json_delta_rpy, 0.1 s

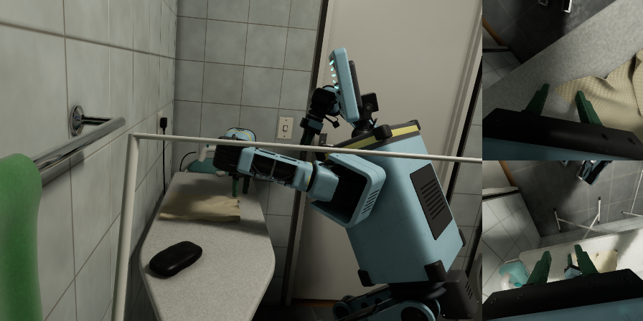R 367 -12 1097, 18 18 -97, -71 70 0, 46. L 518 172 900, 0 2 -100, -1 100 2, 52. Camera -317 1166 1374, 63 -74 -25, -74 -66 9

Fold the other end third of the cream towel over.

{"left": {"position": {"x": -0.1, "y": 0.1, "z": -3.3}}}
